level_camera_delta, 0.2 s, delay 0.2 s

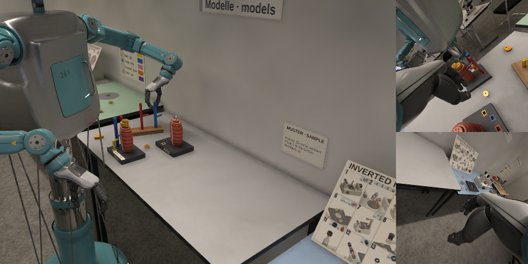R -301 574 777, 1 100 0, 97 -1 -24, 65, tips 15 7 125, 21 87 126, 4 87 125. L -207 534 1509, -3 100 0, 76 2 65, 14, tips 15 -32 124, 21 -61 125, 4 -62 125. Base. Camera 750, 0 41 91, 100 0 0

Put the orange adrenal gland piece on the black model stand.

R500500500500500500499t500501500i500499500m500500500 L425505541500499498512t500505500i500495500m500495500
